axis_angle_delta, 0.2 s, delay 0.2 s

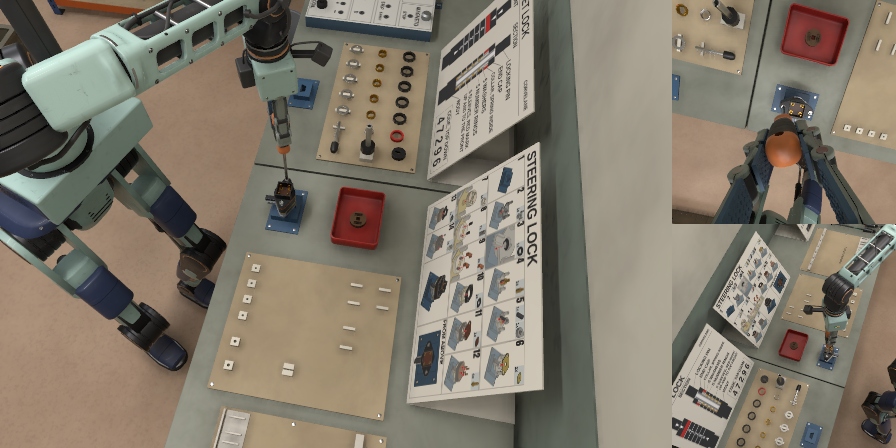R 376 226 1047, 0 0 -100, 75 -66 0, 31. Base. Camera 762 -244 1768, -24 42 -87, 87 50 0

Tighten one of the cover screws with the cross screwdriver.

position: -0.1 -0.2 -0.2; rotation: 0.00 0.00 -1.00 40.9; gripper: 2.2
base: 0.0 0.0 0.0
